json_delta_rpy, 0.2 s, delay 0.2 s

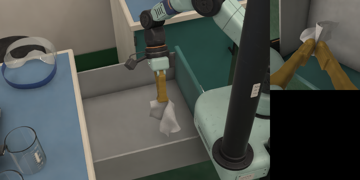R 210 223 168, -50 4 -87, 87 -6 -50, 2. Camera -449 408 889, 70 -11 -71, -23 -97 -7

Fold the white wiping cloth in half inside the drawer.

{"arm": {"position": {"x": 6.0, "y": 1.7, "z": 2.0}, "rotation": {"roll": 1.8, "pitch": -1.4, "yaw": -0.8}, "grip": 0.05}}
